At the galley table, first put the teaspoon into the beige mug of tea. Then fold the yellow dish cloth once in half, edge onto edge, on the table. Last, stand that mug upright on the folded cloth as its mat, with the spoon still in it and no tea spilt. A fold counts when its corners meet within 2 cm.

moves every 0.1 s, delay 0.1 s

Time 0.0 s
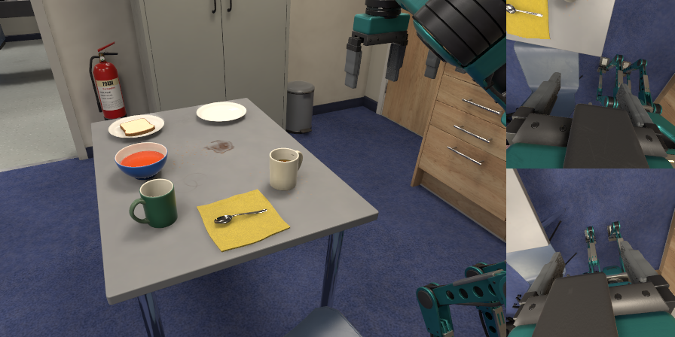C532 R617574474500600500592500539094e689531482 L558565433500600500592500539094e557522360

hold
L499500500
L495500499501501500500
L488501497502502501500e499504494
L480502494503503502500e499506490
L473502492503504502500e497510488
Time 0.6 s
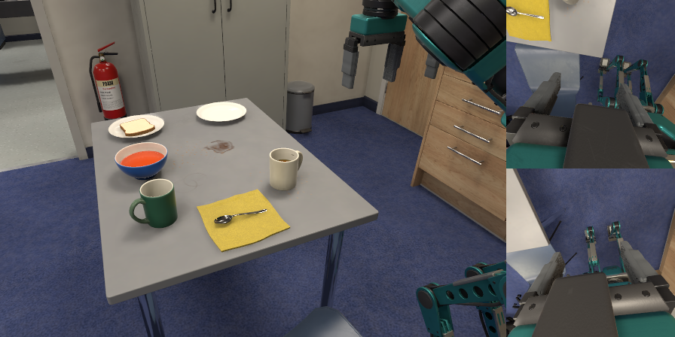C532 R617574474500600500592500539094e689531482 L555565432500600501593500537094e556523359

L466504489503506503500e496514486
L461508486504507504500e495517484
L458512483503509504500e495520483
L455517481502511505500e494524484
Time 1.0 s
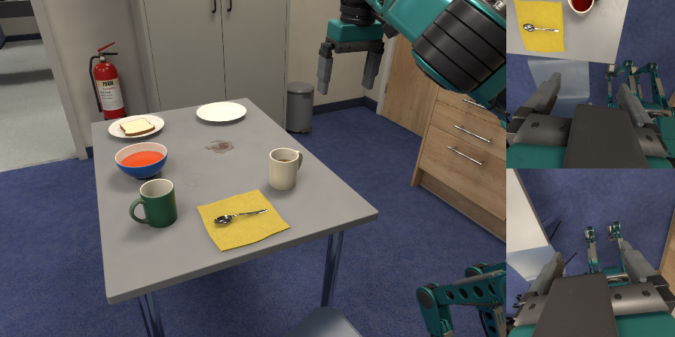C532 R617574474500600500592500539094e689531482 L538568426495600508596502528094e554531351

L454522480501512505500e493528486
L455527480500515505500e492530489
L457533481498517505500e492531493
L460537484495519505500e492532497
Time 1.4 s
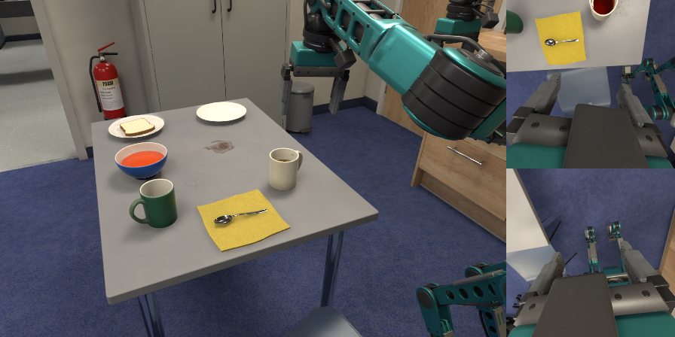C532 R617574474500600500592500539094e689531482 L519578418491599511599508507094e551545346

L465540488494522506500e491532502
L470541492492524506500e491532506
L474540498491525505500e491530510
L477538503490526505500e490526516
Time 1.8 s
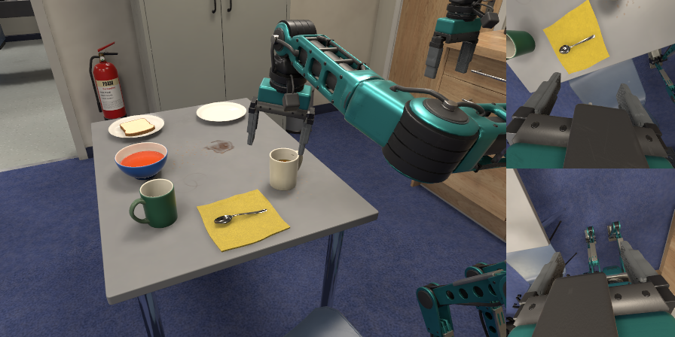C532 R617574474500600500592500539094e689531482 L504596413487599505595514473094e547559348

L480534507489527506500
L483529510488527506500
Re499500500 L486523513488526505500e493515521
L488517514488524505500e494508520
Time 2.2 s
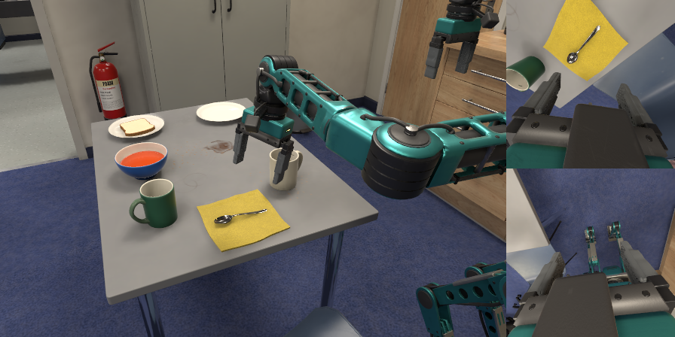C532 R617574474500600500592500539094e689531482 L496610416480598495575512435094e543568357

L487512515488525506500e495506521
L490509514489521506500e496506518
L492506510491516505500e497504514
L494502509494512504500e498502511
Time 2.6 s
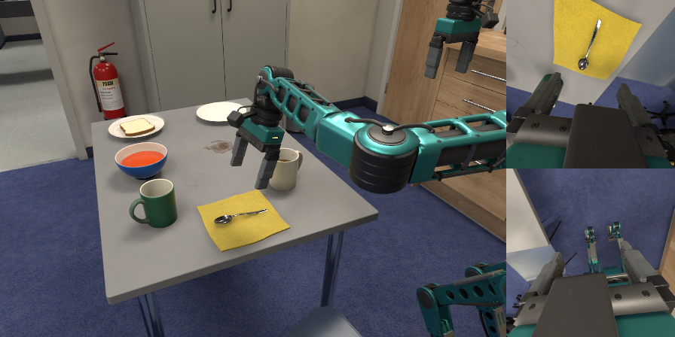C532 R617574474500600500592500539094e689531482 L491615422470594487549504413094e542570365

L496500507496508502500e498500509
L498500503497504501500
L499500501
hold
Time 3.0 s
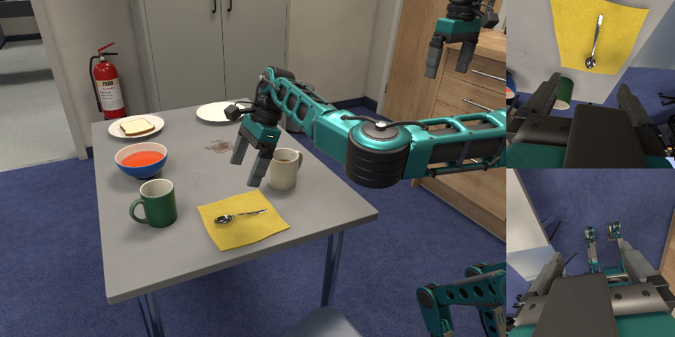C532 R617574474500600500592500539094e689531482 L489615424466593485539500408094e541570367

hold
L500502500500500500460
L500511500500500500460
L501522500500500500460
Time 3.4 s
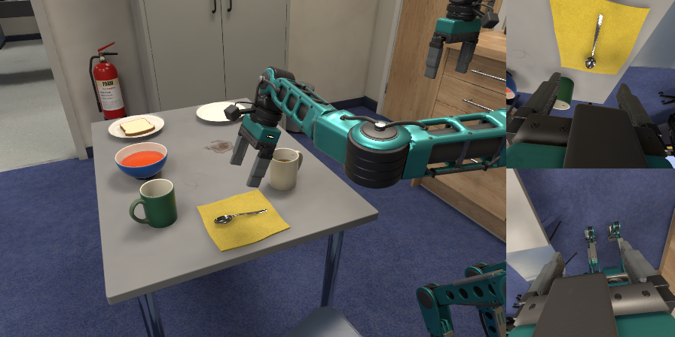C532 R617574474500600500592500539094e689531482 L489617424466593485540500408092e541570367

L501529500500500500460
L500532501501500500460
L500533501501500500460
L501533500500500500460
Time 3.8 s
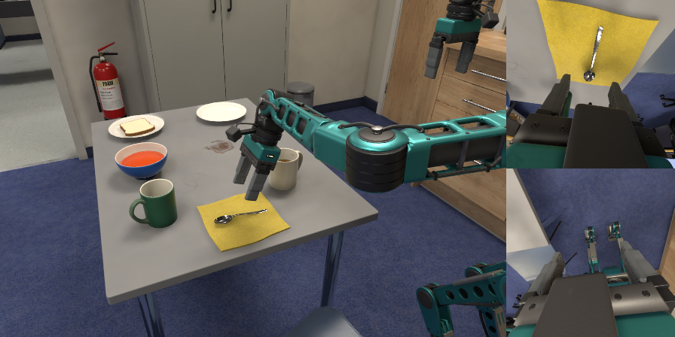C532 R617574474500600500592500539094e689531482 L489631424466593485540500408055e541573367

L501530500500501500466
L500526500
L500519500
L500513500
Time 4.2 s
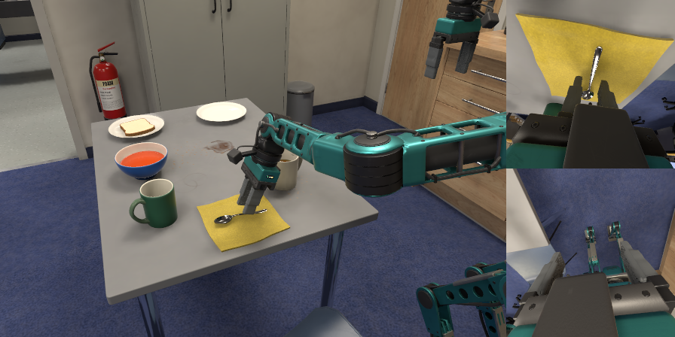C532 R617574474500600500592500539094e689531482 L489642424466593486539500408021e542576368

L500507500
hold
hold
L500499500500500500493
hold
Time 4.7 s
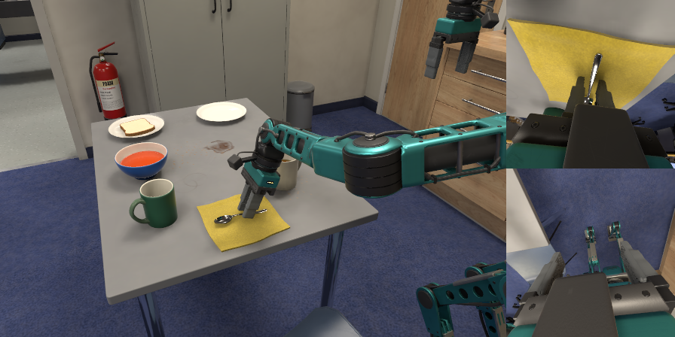C532 R617574474500600500592500539094e689531482 L489644424466593486539500408020e542577369

hold
L500500500500500500495
hold
L500500500500500500497
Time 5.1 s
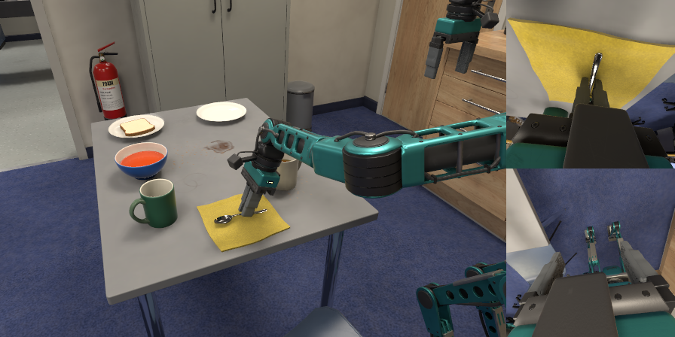C532 R617574474500600500592500539094e689531482 L489644424466593486539500408009e542577369

hold
hold
L500498500
L501489501500499500497
L501477502501498499500
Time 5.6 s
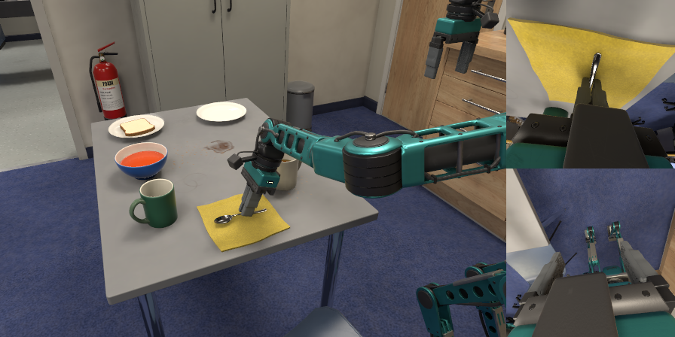C532 R617574474500600500592500539094e689531482 L489643424466593485539500408006e542576369

L504464505505496497500
L507457508508492496500
L508458511509491495500
L509464513509491494500
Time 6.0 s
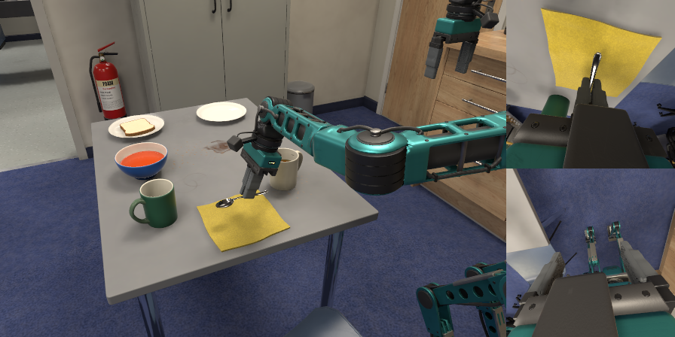C532 R617574474500600500592500539094e689531482 L492627427471595491547506412006e541572367

L509474512509491494500
L509484512509490494500
L508490512510489494500
L508491513512489493500
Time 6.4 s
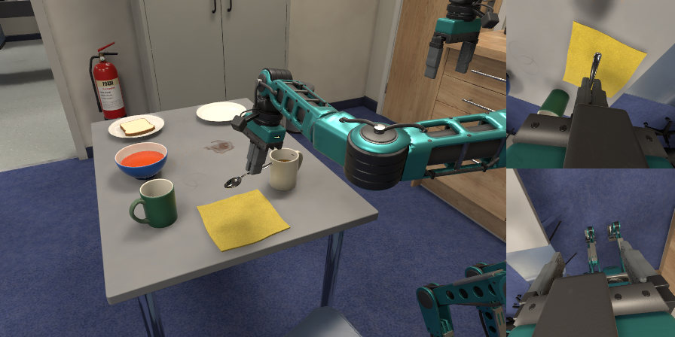C532 R617574474500600500592500539094e689531482 L495617432479598500558513420006e541571368

L509492513512488493500
L510493514512488493500
L510493515512489493500
L510493515512489493500
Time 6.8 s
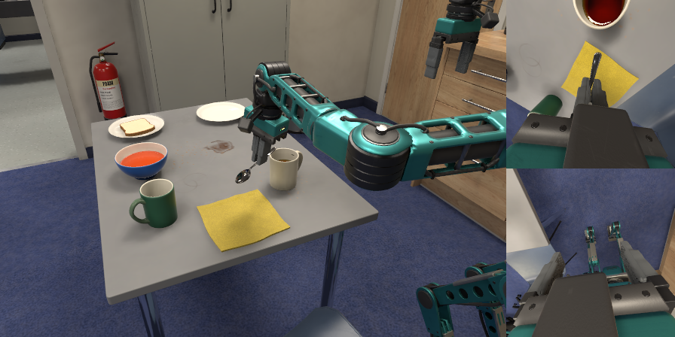C532 R617574474500600500592500539094e689531482 L500613439489598517575520437006e541571366

L510494516512488493500
L510494516512488493500
L510493515512488493500
L510492515512488493500
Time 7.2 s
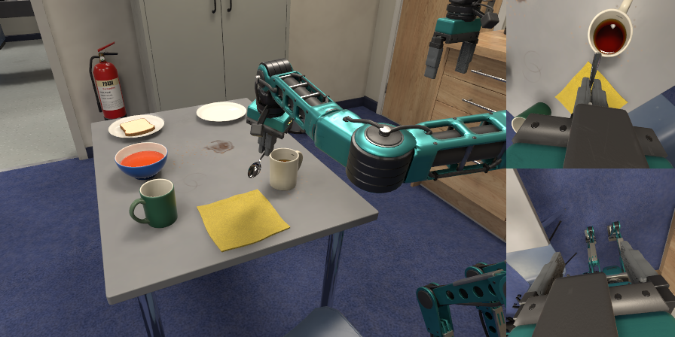C532 R617574474500600500592500539094e689531482 L503611445494595531586521453006e542570364

L510492516513488493500
L509493515513488493500
L509493515512489493500
L509492515512489493500
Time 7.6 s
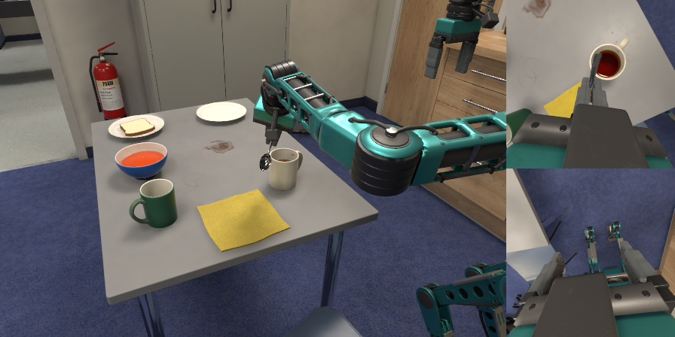C532 R617574474500600500592500539094e689531482 L508607453496586550596518477006e543569360

L509492515512488493500
L509492515512488493500
L508492515512489493500
L508492514512489493500
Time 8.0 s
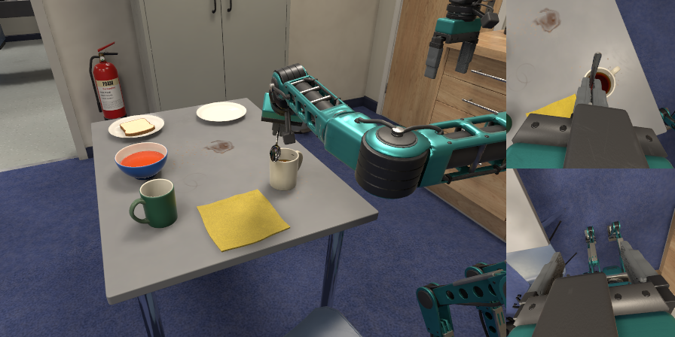C532 R617574474500600500592500539094e689531482 L512604460494576564599510497006e543567356

L508493513511489493500
L507494512510491494500
L504496507506495497500
hold
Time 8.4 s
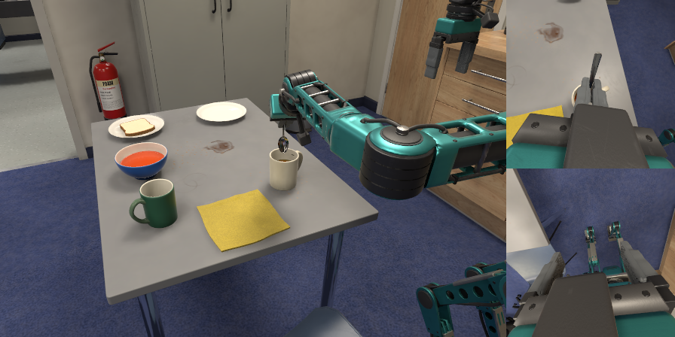C532 R617574474500600500592500539094e689531482 L515601465490566574599500513006e544566355

L500499500
hold
L500502500
L500511500
L500523500
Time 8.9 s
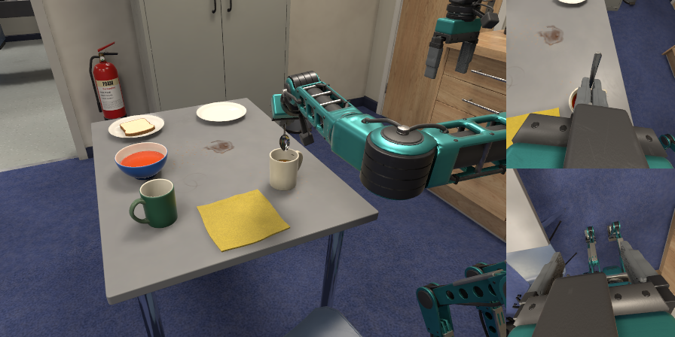C532 R617574474500600500592500539094e689531482 L515601466490566575599500513006e544566355

L500534500
L500540500
L500538500
L500531500
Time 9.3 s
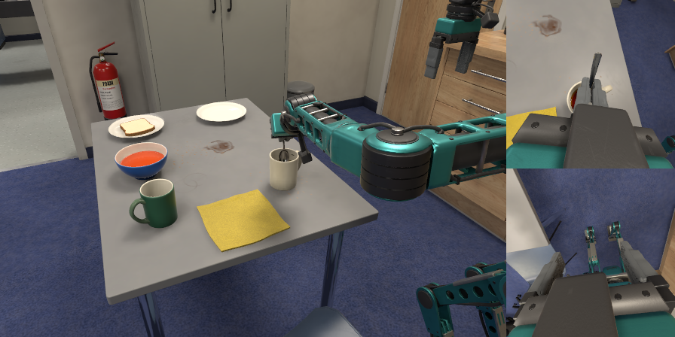C532 R617574474500600500592500539094e689531482 L515617466490566575599500513006e544569356

L500523499
L500516499
L500509500
hold
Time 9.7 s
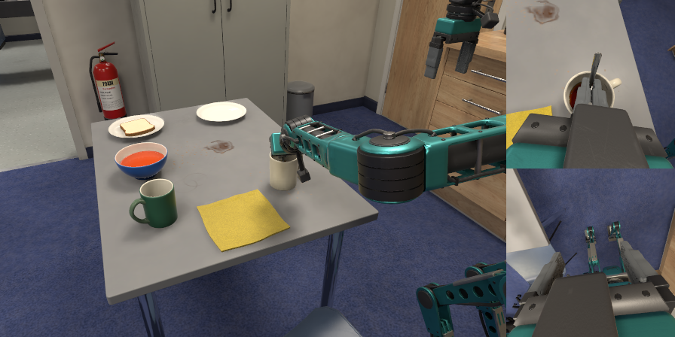C532 R617574474500600500592500539094e689531482 L515626465490566575599500513006e543571357

hold
hold
hold
L500499500500499500509
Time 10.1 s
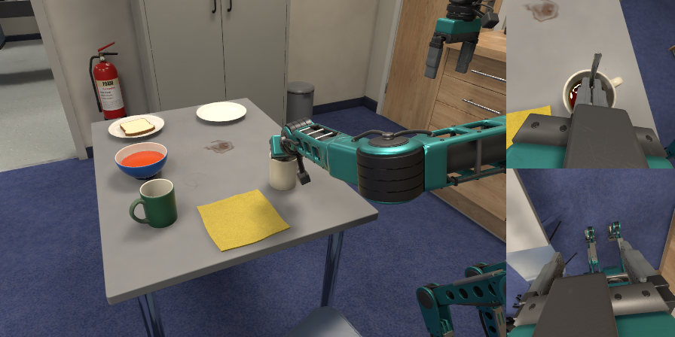C532 R617574474500600500592500539094e689531482 L515626465490566575599500513006e543571357

hold
hold
hold
L500495497
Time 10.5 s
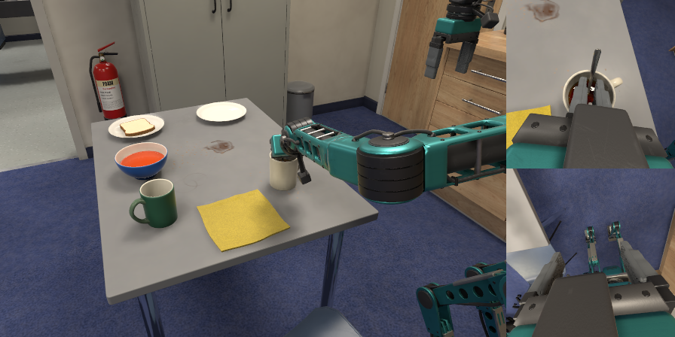C532 R617574474500600500592500539094e689531482 L515626466489566575599500514015e543571357

L501486491
L499479484499500500515
L494477477497499499500
L483486472493497498500
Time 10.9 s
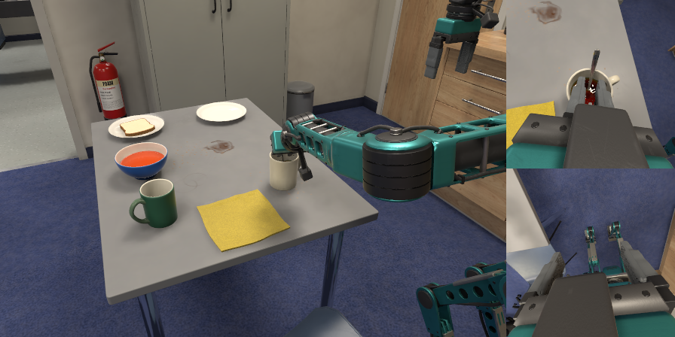C532 R617574474500600500592500539094e689531482 L515620462489566574599500514024e544567353

L470502468489495496500
L462514466486493495500
L461517466485493496500
L461517466484493496500
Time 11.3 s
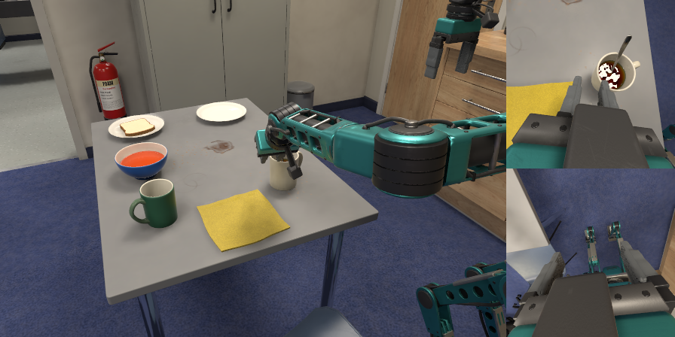C532 R617574474500600500592500539094e689531482 L501621446488579560597498523030e545564351

L460516465484492496500
L460516465485492496500
L461516466485493496500e493515525
L464520468485493496500e494515531
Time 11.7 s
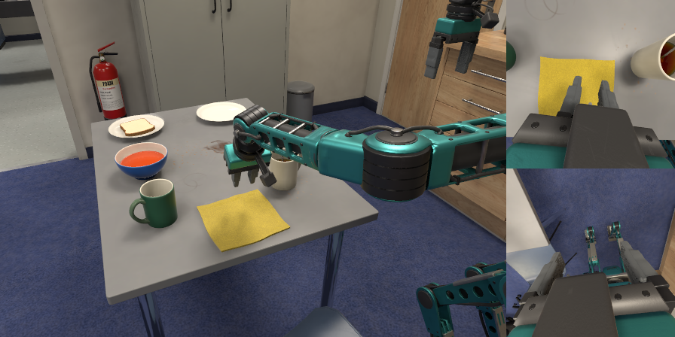C532 R617574474500600500592500539094e689531482 L484628430489591539594497534030e543571359

L467524472486493497500e495514536
L475526477488494498500e496515536
L483521485491496499500e499512531
L491515491495498499500
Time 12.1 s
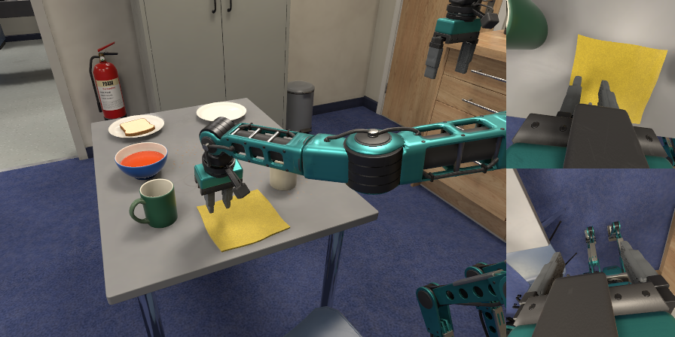C532 R617574474500600500592500539094e689531482 L472638418492598520590499543030e541577374

L496507497498499500500
hold
hold
hold
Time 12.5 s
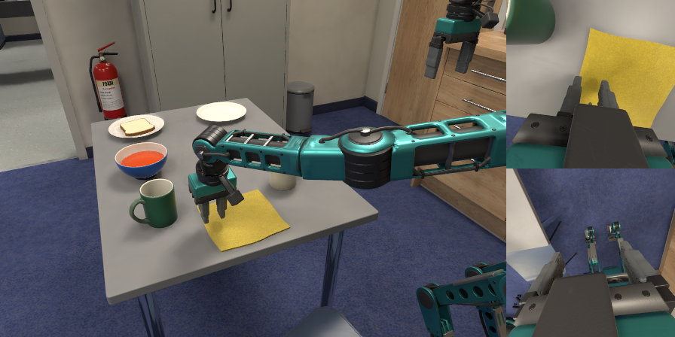C532 R617574474500600500592500539094e689531482 L470640417492598517590500544030e541577377

L500507499
L500514499
L500515500500499500500
L500510501
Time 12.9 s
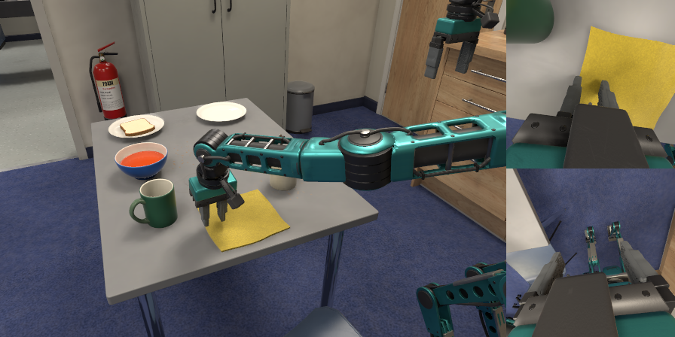C532 R617574474500600500592500539094e689531482 L470644417492598517590500544030e542579378

L500505500
hold
hold
L500501500500500500493
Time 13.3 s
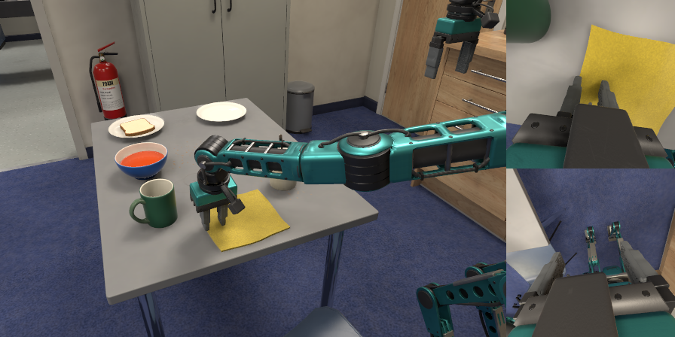C532 R617574474500600500592500539094e689531482 L470646417492598517589500545030e542580378

hold
hold
L500501500500500500493
hold
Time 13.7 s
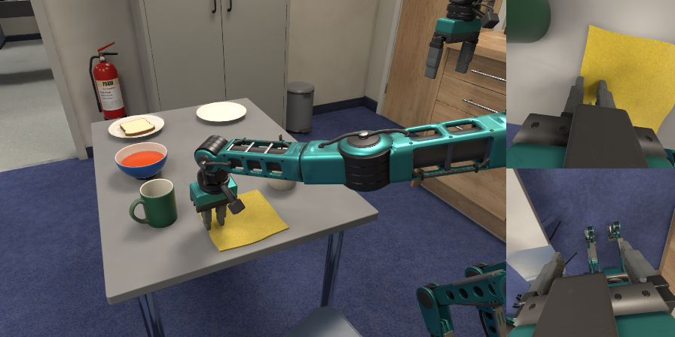C532 R617574474500600500592500539094e689531482 L470646417492598517589500545023e542580378

L499501500499500500493
hold
L500502500500500500496
hold
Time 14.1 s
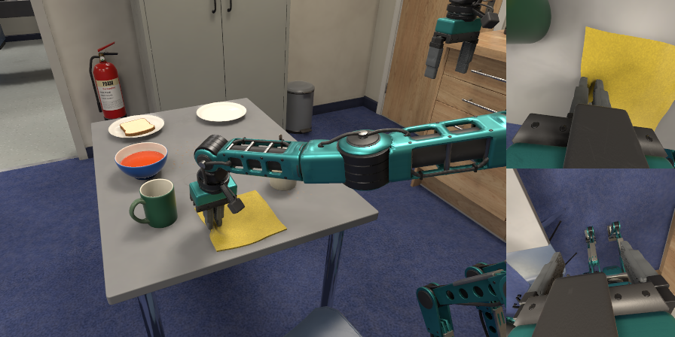C532 R617574474500600500592500539094e689531482 L470646417492598517589500545009e542580379

L500501500500500500497
hold
L500502500500500500497
hold
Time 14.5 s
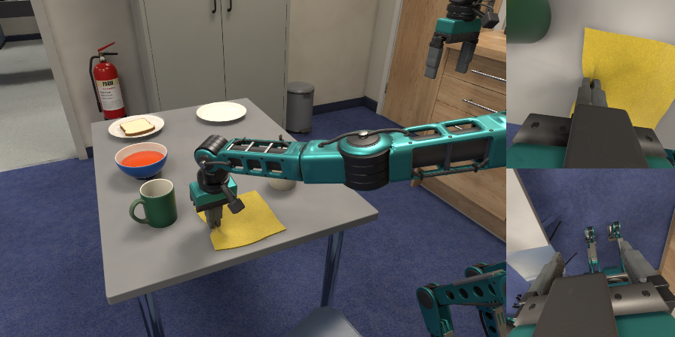C532 R617574474500600500592500539094e689531482 L470646417492598517589500545004e542580379

hold
L502491501498500505504
L506481503495500510500
L512476505494500513500
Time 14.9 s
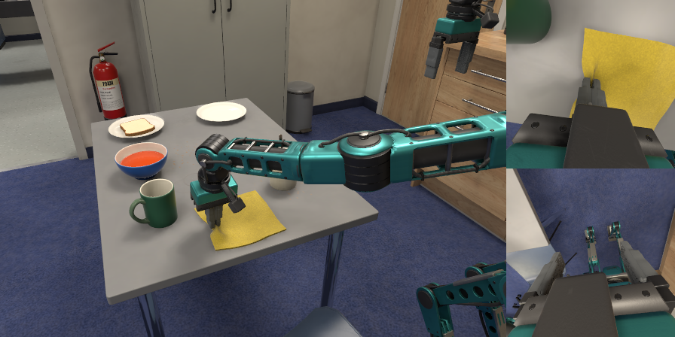C532 R617574474500600500592500539094e689531482 L471643417486598514589506545004e541577371

L517475508494500514500
L522478511494500513500
L525483513493500513500
L527490514493500513500
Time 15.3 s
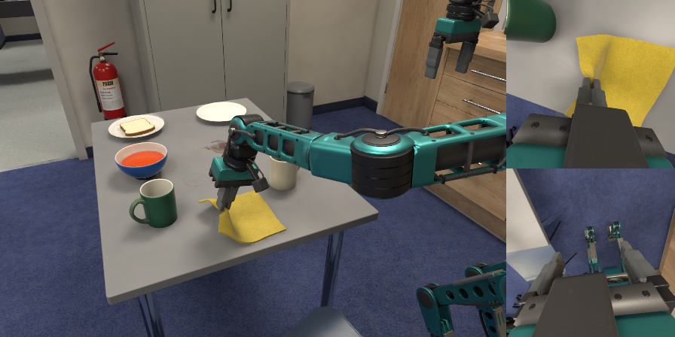C532 R617574474500600500592500539094e689531482 L479633421466594505586529543004e543571361

L528495514494500513500
L528502513494500513500
L527508513493500514500
L523516511492500515500
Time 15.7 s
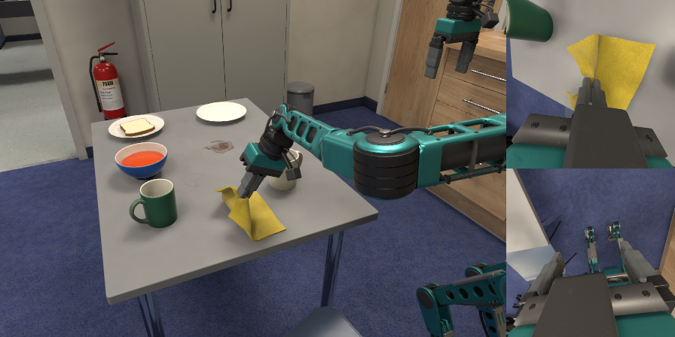C532 R617574474500600500592500539094e689531482 L491632427448585495577550539004e542572362

L518521509493500515500
L513521507494500512500
L508517504495500509500
L503510501497500506500
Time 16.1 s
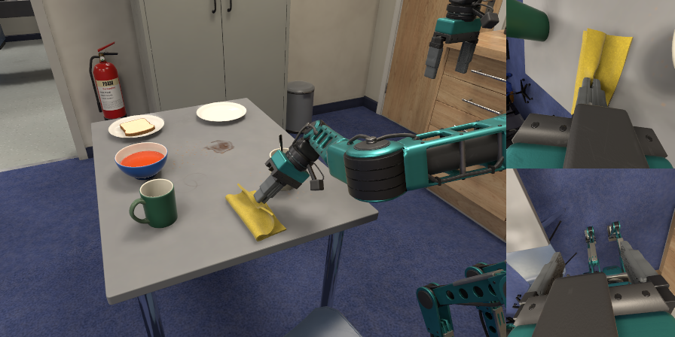C532 R617574474500600500592500539094e689531482 L498640431433573488567567534004e542578367

hold
hold
hold
hold
